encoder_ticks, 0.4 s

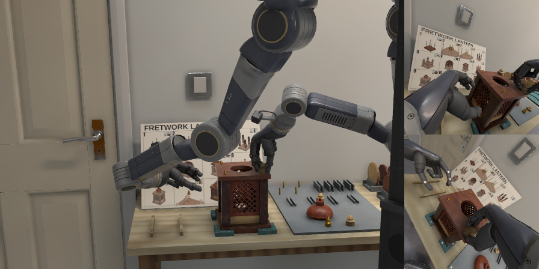R joints 1 7 -53 103 -24 -84 53, 389 12 185, 0 1 -100, 100 -4 0, 17, tips 11 31 123, 25 60 125, 6 64 126, -10 43 56, -22 42 51. L joints 22 38 8 23 65 -93 -60, 502 166 144, -35 -80 -49, -84 51 -22, 51, tips 15 -14 125, 24 -80 126, 6 -80 126, -10 -40 66, -21 -39 59. Torso joints 771. Base. Camera -661 887 581, 82 -53 -21, -54 -84 -3
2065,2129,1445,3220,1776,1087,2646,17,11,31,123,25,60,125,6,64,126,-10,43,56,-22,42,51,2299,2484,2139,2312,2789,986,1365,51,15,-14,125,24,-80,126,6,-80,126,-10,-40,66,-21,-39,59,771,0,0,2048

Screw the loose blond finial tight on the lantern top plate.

2077,2150,1405,3210,1768,1051,2710,1,19,53,116,22,50,121,6,50,119,-10,43,55,-21,41,52,2298,2480,2139,2320,2789,985,1368,51,15,-14,125,24,-80,126,6,-80,126,-10,-40,66,-21,-39,59,772,0,0,2048
